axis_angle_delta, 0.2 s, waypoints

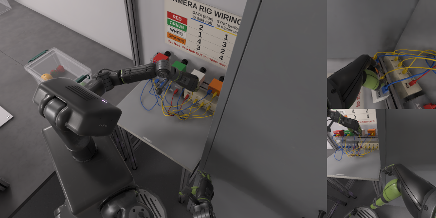R 312 -145 135, -14 61 -78, 98 22 0, 96, tips 15 -12 123, 21 106 124, 4 106 125, -13 107 122, -28 104 102. L 595 236 177, 57 24 -79, -39 92 0, 8, tips 15 -31 125, 15 -63 126, 6 -43 74, -10 -40 66, -21 -39 60. Base. Camera 61 -356 1085, 30 50 -81, 85 -53 -1

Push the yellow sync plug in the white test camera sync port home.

right position: 0.0 0.0 0.0
left position: 0.0 0.0 0.0; gripper: 0.2; thumb: 0.0 -0.6 0.0; index: 0.1 0.6 0.0; middle: 0.0 0.0 0.0; ring: 0.0 0.0 0.0; little: 0.0 0.0 0.0
